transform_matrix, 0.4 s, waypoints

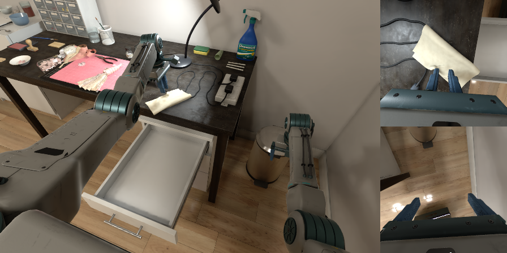R 713 -168 670, -1 -16 -99, -14 -98 16, 110. L 804 415 819, 7 -13 -99, -100 2 -7, 21. Head 21 46. Camera 131 30 1371, 64 25 -72, 36 -93 0
right matrix: 0.990 -0.139 -0.011 0.713 -0.139 -0.977 -0.159 -0.168 0.012 0.159 -0.987 0.670; gripper: 0.110
left matrix: -0.024 -0.997 0.068 0.804 -0.992 0.016 -0.126 0.415 0.124 -0.070 -0.990 0.819; gripper: 0.021
head: 0.367 0.804

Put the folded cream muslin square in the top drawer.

left matrix: -0.503 -0.864 -0.001 0.791 -0.864 0.503 -0.030 0.404 0.026 -0.015 -1.000 0.822
